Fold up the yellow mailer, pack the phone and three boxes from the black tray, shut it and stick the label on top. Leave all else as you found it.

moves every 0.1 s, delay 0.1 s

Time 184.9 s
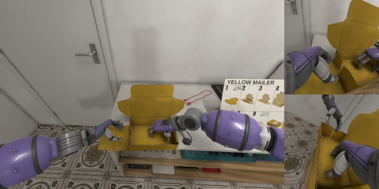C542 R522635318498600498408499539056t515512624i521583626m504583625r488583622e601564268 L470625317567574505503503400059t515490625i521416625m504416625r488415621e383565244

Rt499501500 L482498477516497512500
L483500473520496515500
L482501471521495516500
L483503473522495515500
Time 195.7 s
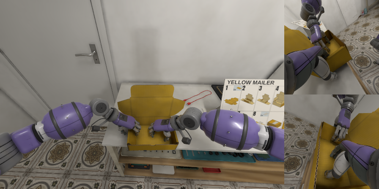C542 R522635318498600497408499539051t516512624i521578625m504579624r488583622e601565269 L483633322504600502400504501045t516475625i521415625m504415625r488418622e406575274

Lt499497500
Lt499497500
Lt500496500
hold
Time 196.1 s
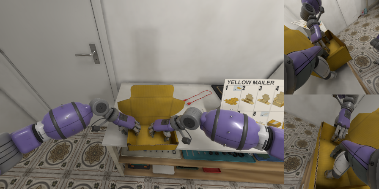C542 R522635318498600497408499539051t516512624i521578625m504579624r488583622e601565269 L483633322504600502400504501042t515471625i521415625m504415625r488418622e406575274

Lt500497500
Lt500497500
hold
Lt500497500
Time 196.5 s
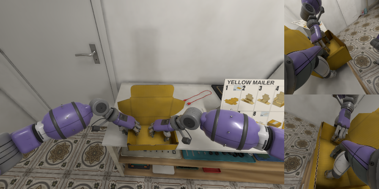C542 R522635318498600497408499539051t516512624i521578625m504579624r488583622e601565269 L483633322504600502400504501038t515467625i521415625m504415625r488418622e406575274

Lt500497500
Lt500497500
Lt500497500
Lt500496500
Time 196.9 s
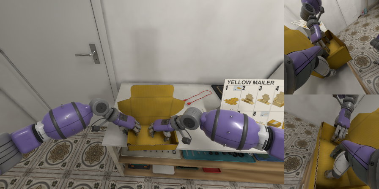C542 R522635318498600497408499539051t516512624i521578625m504579624r488583622e601565269 L483633322504600502400504501035t515464625i521415625m504415625r488418622e406575274

hold
Lt500496500
Lt500496500
Lt500496500
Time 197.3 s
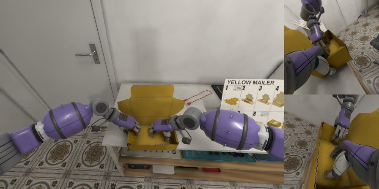C542 R522635318498600497408499539051t516512624i521578625m504579624r488583622e601565269 L483633322504600502400504501030t515460625i521415625m504415625r488418622e406575274

Lt501489496i500507500m500503500
L501500502t500495498i500503500m500502500
L505498502t500502500i500499500m500499500r500499500
L509495502t500504501i500497500m500497500
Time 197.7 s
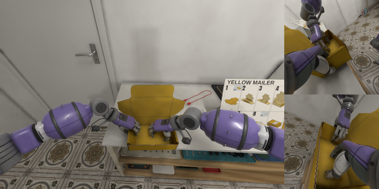C542 R522635318498600497408499539051t516512624i521578625m504579624r488583622e601565269 L484632322503600501400503501029t516460625i521416625m504416625r488418622e406575274

L510494501t500502500i500497500m500497500r500497500
L510495501t500499499i500497500m500497500r500497500
L510495501t500497499i500497500m500497500r500497500e503497506
L509496501t500495498i500496500m500496500
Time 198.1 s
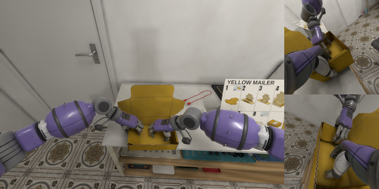C542 R522635318498600497408499539051t516512624i521578625m504579624r488583622e601565269 L487630322503600502400503501046t515473627i521411625m504412625r488414622e408574276

Lt500491497i500496500r500499500
Lt501487496r500502500
L503498502t501485496i500499500
Lt500488496i500503500m500502500r500499500
L502498502t500493498i500506500m500505500
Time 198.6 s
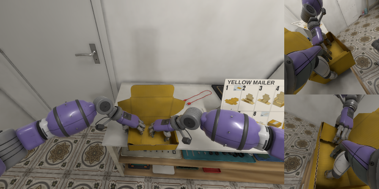C542 R522635318498600497408499539051t516512624i521578625m504579624r488583622e601564269 L488630322503600501400503501052t515475626i521408625m504409625r488414622e408574276

L501499502t500496498i500506500
L499500501i500501500m499500500
L497501501t501481495i500507501m500502500r500502500
L496502501t503467488i500516500m500507499r500504500
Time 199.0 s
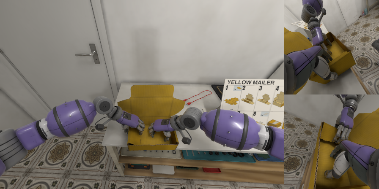C542 R522635318498600497408499539051t516512624i521578625m504579624r488583622e601565269 L487630322504600502400504501049t515475625i521411625m504411625r488413622e407574276

L497503501t505456479i500526497m501513498r500506499
L499503501500500500500t505461480r500506499
L501502501t505462480i500518496m500511498r500507499
L502501500t505466482i499517496m500508499r500506500
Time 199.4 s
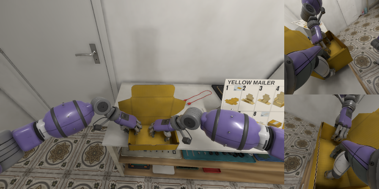C542 R522635318498600497408499539052t515510624i521576625m504579624r488583622e601564269 L485631322503600502400503501020t515460621i521427625m504423624r488419621e407574275

L500502500i499519495m500507499r500506500
R502514497499500499500 L499503499i499520494r500505500
L499503499t505470483r500505500
L500504500t505470483i500521494m500507498r500505499
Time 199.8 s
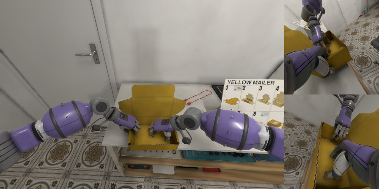C542 R522635318498600498408499539053t515510624i521577625m504579624r488583622e601564269 L483631322504600502400504501010t515454620i520429624m504428623r488427621e405574274

L500504500t505472484i500517495m500505499r500505499
L501503500t505473485i500517495m500504499r500505499
Lm500505499
L501504500i499518494
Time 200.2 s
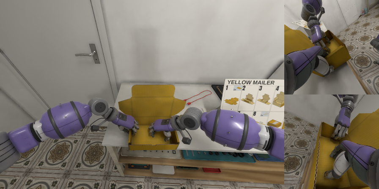C542 R522635318498600498408499539053t515510624i521577625m504579624r488583622e601565269 L482632322504600502400504501004t515450620i521432624m504431623r487431620e405574274

Li499519494r500502500
Lt505474485m500506498
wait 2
R501502497t501515500i500495500m500496501r500489500
R501489497499501500500t502530495i500486498m500491499e505492500
R500473499501504501500t503542488i500477495m501486498 Lt505476486
R499461500503506502500t504538484i499476493m501485496r500495500
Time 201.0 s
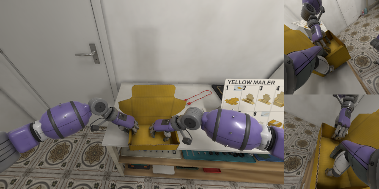C542 R522632317498600497409500541025t516531622i521568624m504573624r488573622e603561268 L483631321504600502400504501003t515449621i520431624m504431623r487431621e405574273

R497459499504509503500t498486505i500506503m500501502 L501505499
R494462497505511504500i500512504m500504503 Lt504475486i500521493m500508497r501506499
R487473491506514505500 L500506500
R481483486508518506500 L500507500
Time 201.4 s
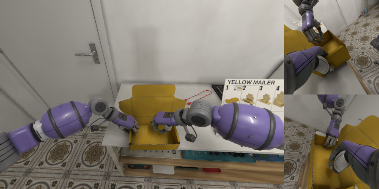C542 R521616317494600504414493551018t516534623i520566625m504569625r488570622e607558265 L483631322504600502400504501003t515450621i520432624m504431623r487431621e405574274

R476489484509520507500
R475491484510521508500
R474495484510521508500
R473499484510521507500
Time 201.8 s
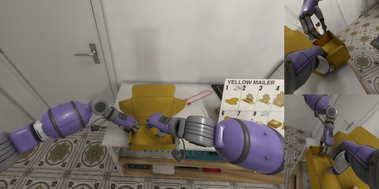C542 R510610310487597521436475573031t515524625i521570625m504570626r488570622e603573259 L483631322504600502400504501003t515450621i521432624m504432623r488432621e405574274

R472506485509520507500
R470511485509519506500e458546486
R469513485509518506500e454542484
R470513485508517505500
